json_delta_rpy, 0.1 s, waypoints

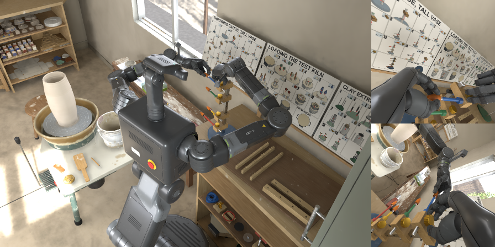R 465 49 391, 42 7 -90, 5 99 10, 14, tips 11 33 123, 25 63 125, 5 61 124, -10 40 63, -21 39 56. L 498 178 365, -22 -93 -31, -97 23 0, 8, tips 14 -36 124, 23 -57 126, 6 -59 124, -10 -43 56, -22 -41 51. Base. Camera -620 -736 1315, 54 51 -67, 69 -73 0

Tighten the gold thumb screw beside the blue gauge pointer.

{"right": {"position": {"x": -1.1, "y": 1.8, "z": 1.3}, "rotation": {"roll": 0.1, "pitch": -0.3, "yaw": -32.6}, "grip": 0.00, "thumb": {"thumb_x": 10.1, "thumb_y": 31.8, "thumb_z": -14.0}, "index": {"index_x": -3.3, "index_y": -15.6, "index_z": -5.2}, "middle": {"middle_x": -0.2, "middle_y": -13.5, "middle_z": -6.2}, "ring": {"ring_x": 0.0, "ring_y": 0.0, "ring_z": -3.9}, "little": {"little_x": 0.1, "little_y": 0.3, "little_z": -2.6}}, "left": {"position": {"x": -0.4, "y": 0.3, "z": 0.4}, "rotation": {"roll": -0.3, "pitch": 0.3, "yaw": 0.0}, "grip": 0.00, "thumb": {"thumb_x": 2.0, "thumb_y": -12.7, "thumb_z": -3.7}, "index": {"index_x": -1.0, "index_y": 7.2, "index_z": -2.6}, "middle": {"middle_x": 0.3, "middle_y": 5.8, "middle_z": -2.0}, "ring": {"ring_x": -0.1, "ring_y": -0.1, "ring_z": -0.3}, "little": {"little_x": 0.8, "little_y": 0.4, "little_z": 1.4}}, "base": {"forward": 0.2, "left": 0.0, "turn_left": 0.1}}
